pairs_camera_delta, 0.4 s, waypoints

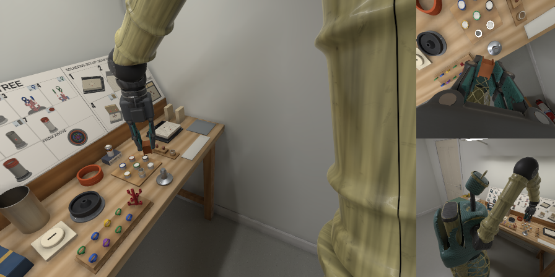R -194 7 605, 0 81 58, 96 -16 22, 26. Base. Head -26 35. Camera 568, 0 -81 -58

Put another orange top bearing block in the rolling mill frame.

position x=-1 y=+0 z=-1 grip=-11 | base forward=+0 left=+0 turn_left=+5.3 | head pan=+0.1 tilt=+0.0
